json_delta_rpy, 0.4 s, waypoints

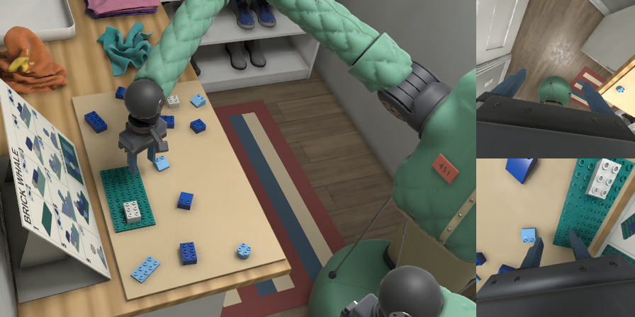R 692 -543 68, 1 1 -100, 99 13 1, 50. L 719 150 241, 0 0 -100, 0 -100 0, 110. Camera 1238 229 1134, -52 -45 -73, -75 64 14

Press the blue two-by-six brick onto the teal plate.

{"right": {"position": {"x": -72.2, "y": -73.8, "z": -1.7}, "rotation": {"roll": -0.4, "pitch": 0.5, "yaw": 24.2}}, "left": {"position": {"x": 0.0, "y": 1.0, "z": -0.3}, "rotation": {"roll": -0.1, "pitch": 0.0, "yaw": 0.0}}}
